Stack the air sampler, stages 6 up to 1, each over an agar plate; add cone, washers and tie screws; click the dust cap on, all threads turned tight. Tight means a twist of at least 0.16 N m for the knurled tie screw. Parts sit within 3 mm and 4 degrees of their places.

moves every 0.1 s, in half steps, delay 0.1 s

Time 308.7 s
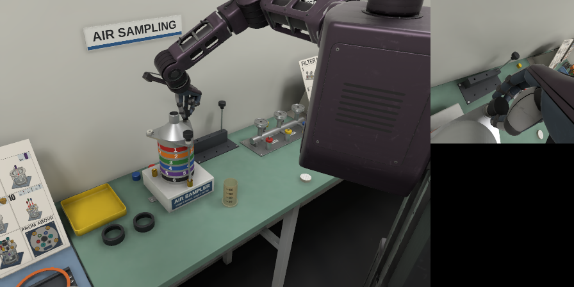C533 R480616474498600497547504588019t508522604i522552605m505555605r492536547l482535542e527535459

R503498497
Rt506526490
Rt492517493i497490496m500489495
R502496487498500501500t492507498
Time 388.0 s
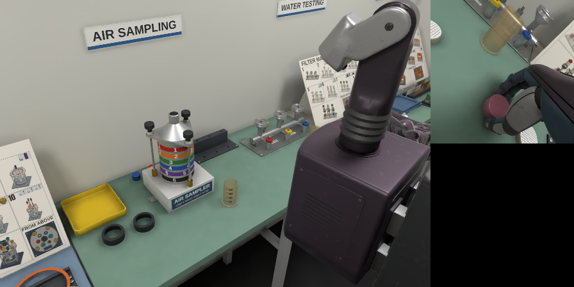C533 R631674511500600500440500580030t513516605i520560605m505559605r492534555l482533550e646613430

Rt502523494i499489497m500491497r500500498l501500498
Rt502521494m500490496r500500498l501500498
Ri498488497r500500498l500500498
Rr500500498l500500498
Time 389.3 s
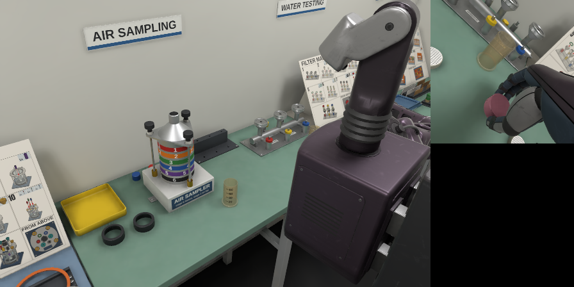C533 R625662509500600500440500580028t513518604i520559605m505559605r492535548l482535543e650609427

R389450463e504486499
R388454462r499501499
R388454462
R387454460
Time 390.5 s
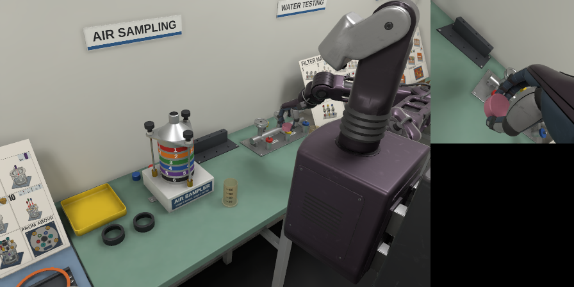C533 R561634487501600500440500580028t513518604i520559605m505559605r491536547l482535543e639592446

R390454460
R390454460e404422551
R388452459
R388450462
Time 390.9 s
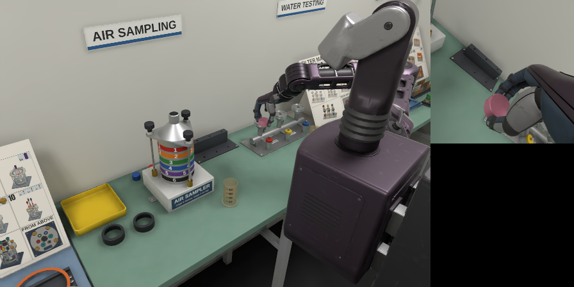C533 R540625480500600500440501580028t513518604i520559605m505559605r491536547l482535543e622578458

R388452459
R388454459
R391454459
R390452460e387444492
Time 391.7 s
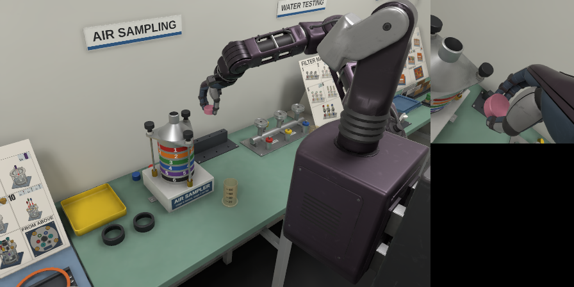C533 R496607465501600500440501580028t513518604i520559605m505559605r491536547l482535543e576553460

R395464461e400470451
R414478468e420478456
R444498477
R474512488
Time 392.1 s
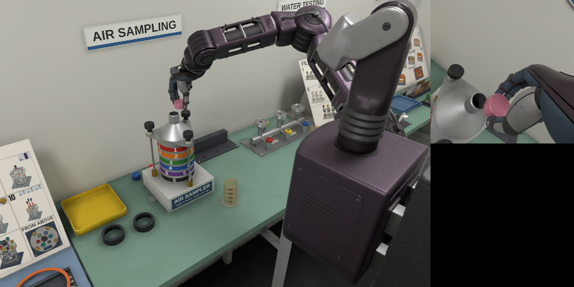C533 R476600458501600500440501580028t513518604i520559605m505559605r491536547l482535543e557547451

hold
hold
hold
R500500497
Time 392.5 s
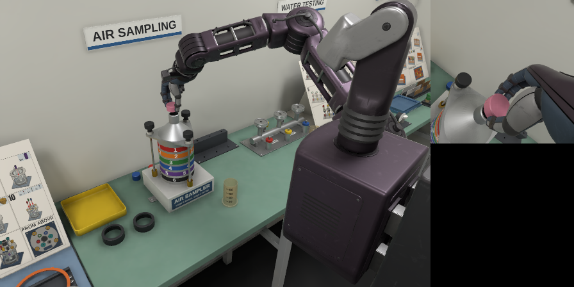C533 R473602457500600500440500580028t513518604i520559605m505559605r491536547l482535543e554548450

R500500497
hold
R502500496
hold
R502500496
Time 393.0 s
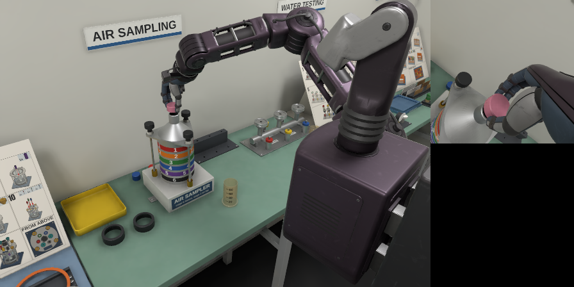C533 R473602457500600500440500580028t513518604i520559605m505559605r491536547l482535543e554548450

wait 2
R500498497
R500500497
R500512497501500502500
R502526496
R499532496501500502500
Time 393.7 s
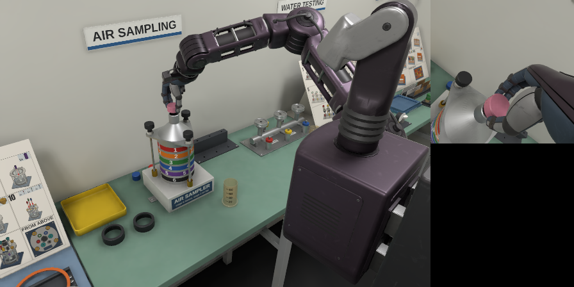C533 R473603457500600500440500580028t513518604i520559605m505559605r491536547l482535543e554548450

R499526496
R499516496
R500506497
hold
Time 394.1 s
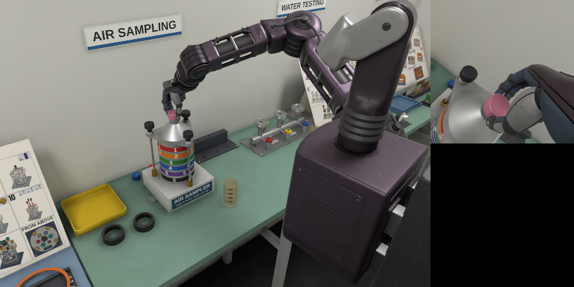C533 R473608457499600500440499580028t513518604i520559605m505559605r491536547l482535543e553550451

hold
R500500497t501511498i499494499m500495499
Rt499500500i500499500m500499500
Rt500498500i500502500m500502500
Rt500496500i500504500m500504500
Rt500495500i500506500m500506500r500500501l500500501
Rm500505500r500498505l500499503
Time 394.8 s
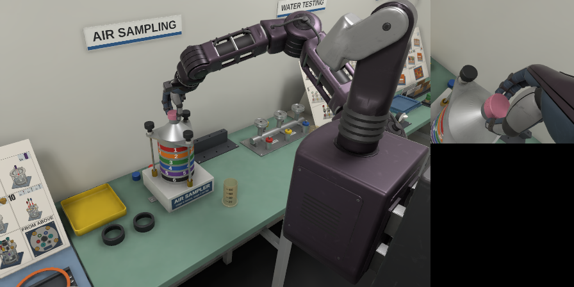C533 R473608457499600500440499580035t513515604i520563605m505562605r491536547l482535543e553550452

Rt500498500r500499504
Rr501498504l501499504
R500492497r500500504l500500503
R500482497r500500504
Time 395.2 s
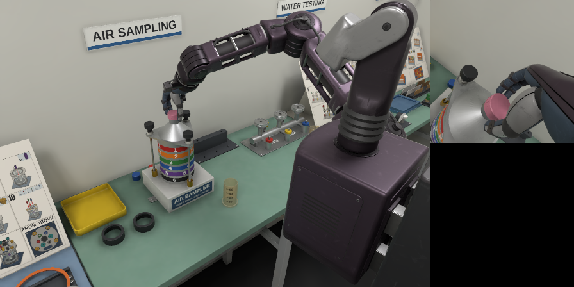C533 R473608457499600500440499580041t512512604i520566605m505566605r492534552l482533547e553550452

R500472497l500500501
R499472496l501500501
R499478496499500498500
R499488496
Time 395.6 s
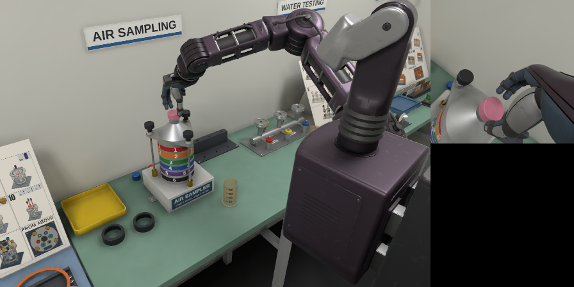C533 R473603457499600500440499580041t512512604i520566605m505566605r491534555l482534549e554549451

Rl500499501
hold
Rt500512500i500488500m500488500
hold
Rt500512500i499488500m500488500
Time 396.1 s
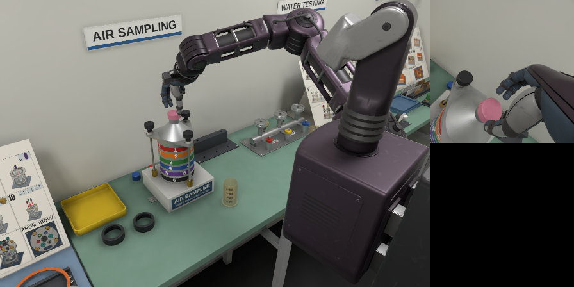C533 R473603457500600500441500580037t512514605i520564606m505564605r491534555l482533550e554549451

Rt500504500
Rt500503500
Rt500500499i500498499
Rt501508498i500495499m500496499r500500499l501500499
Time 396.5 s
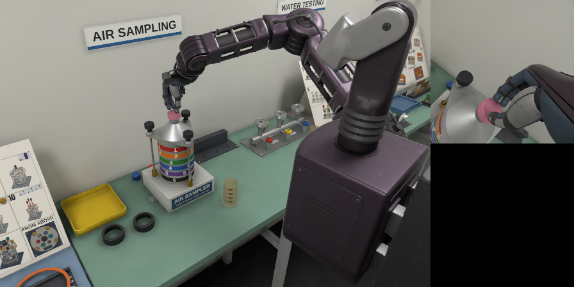C533 R473603457500600500440500580014t513525605i520552606m505552605r491534555l482533550e554549451

Rt500503499i500498499m500498499r500499500l501500500
R500502497t501508498i500496499m500496498r500500499l500500499
R500508497t500498501i500503500m500502500r500500501l500500501e499498498
R500514497i500503501m500502501e499498498
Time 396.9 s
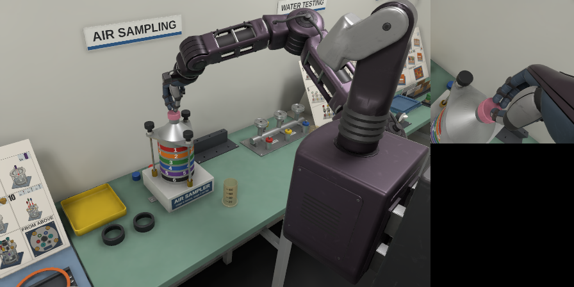C533 R473603457500600500440500580005t513531603i520548604m505549604r491534555l482533549e554549451

R500516497
R500518497t499497501
R500526497m500501501
R499532498500500497500t499496502i501502501
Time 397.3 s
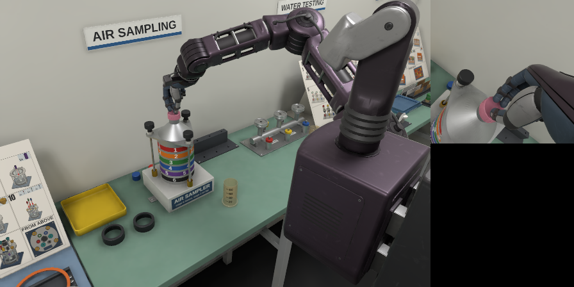C533 R473604457499600500440499580008t513530603i519550605m505551605r491534556l482533550e554548451

R499538498t499495502i501502501m500501501
R499542498t499494502i501503501
Rt499493502
Rt499491502
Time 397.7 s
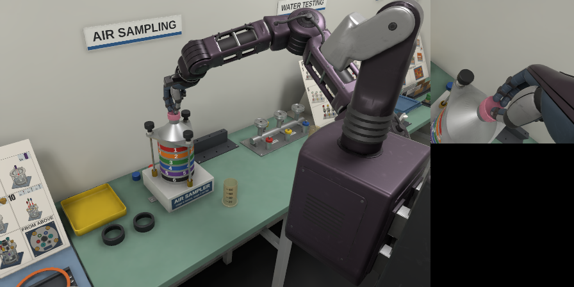C533 R473604456498600501441498580007t513531604i520551605m505552605r491534556l482533550e554549451

hold
Rt498490502
Rt498489502
Rt498488502m500500501
R497540500t498488503
R499528498t499491502i501502501
R499514498t500497501i500501500m500500501r500500499l500500499
R499502498t500498501i501500500m500499500r500500498l500500498
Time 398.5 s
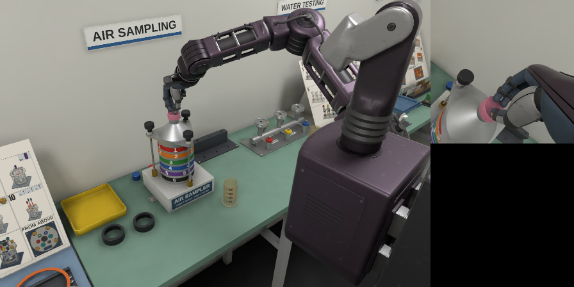C533 R473604457499600501441498580008t513530603i520550605m505551605r491534556l482533550e554549451

R499492498i500501500
R500490497t499495501i500504501m500504501
R499490496t499488501i500511501m500511501r500500501l501500501
Rt500485500i500514500m500515500
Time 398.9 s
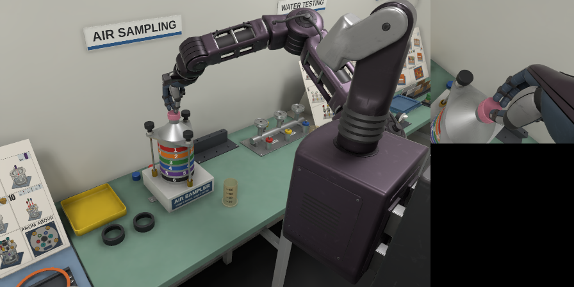C533 R473603457500600500440500580013t513527604i520553605m505553605r492534554l482533549e554548450

Rt500487500i500512500l500500501
R500500497
hold
Rm500501500
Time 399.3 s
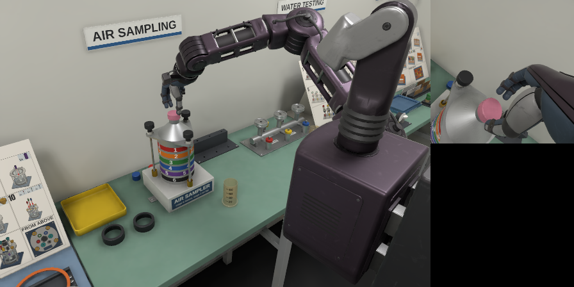C533 R473603457500600500440500580040t512513605i520566605m505566605r492534555l482533550e554548450

R500500497
R500510497
R499520498
R499524498
R499522498
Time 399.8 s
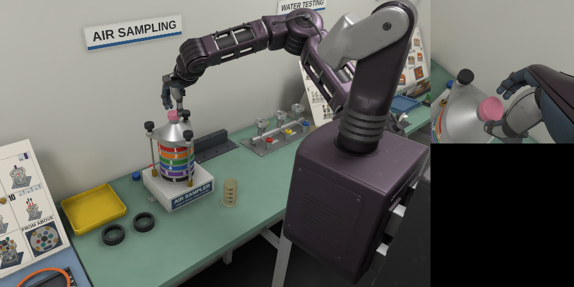C533 R473605457500600500440500580042t512512605i520567606m505567605r492534555l482533550e553549451

hold
hold
R500500497
Rt500505500i500495500m500495500
hold
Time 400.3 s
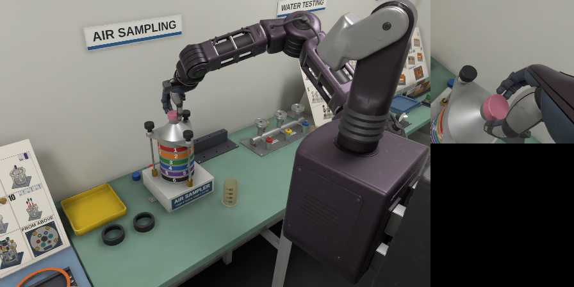C533 R473607457500600500440500580042t512512605i520567606m505567605r492534555l482533550e553550451

Rt500505500i500495500m500495500
Rt500505500i500494500m500495500
Rt500499500i500494500m500495500
Rt500499500i500499500m500498500
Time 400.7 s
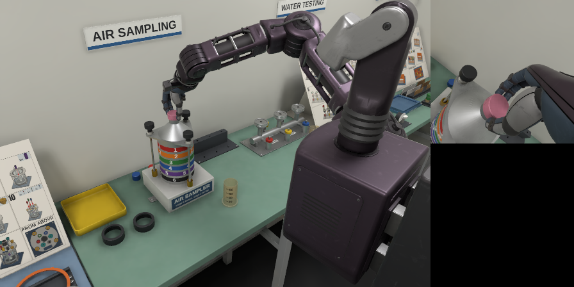C533 R473608457500600500440500580032t512516605i520561606m505561605r492534555l482533550e553550451

Rt500504499i500498499m500500499
Rr500500499l501501499
Rm500499500r500500498l501501498
hold
Ri499497500l500500499
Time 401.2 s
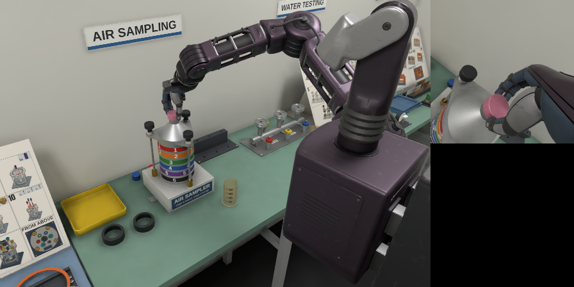C533 R473608457500600500440500580031t512517604i520561605m505560605r492534554l482533548e553550451

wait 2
R500494497
R500488497
hold
R499492496
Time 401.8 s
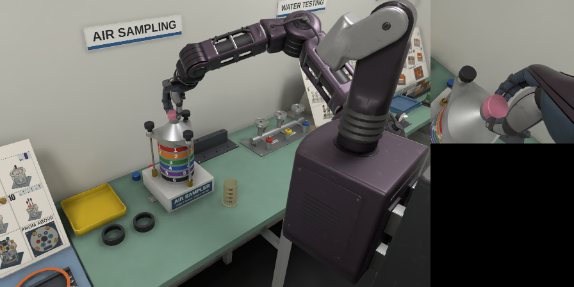C533 R473607457500600500440500580031t512516604i520560606m505560606r492534553l482533548e553550451

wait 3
Rt501502500i500499500m500499500
Rt500501500i500501500m500499500
Rt500498500i500502500m500502500
Rt500496500i500504500m500505500
Rt500490500i500510500m500511500r500500501l500500501
